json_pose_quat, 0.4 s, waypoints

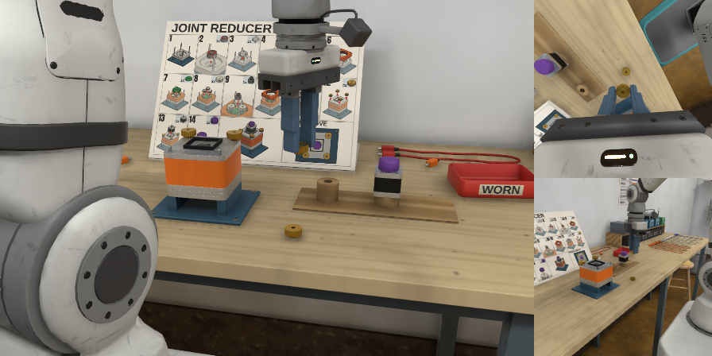R 428 -115 140, 0 0 -100, -87 50 0, 24. Base. Camera -222 -220 334, 91 21 -35, 22 -97 -1
{"arm": {"position": [0.428, -0.115, 0.140], "rotation": [0.002, 0.501, -0.865, -0.001], "gripper": 0.024}, "base": [0.000, 0.000, 0.000]}

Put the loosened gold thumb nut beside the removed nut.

{"arm": {"position": [0.421, -0.145, 0.133], "rotation": [0.002, 0.358, -0.934, 0.001], "gripper": 0.019}}
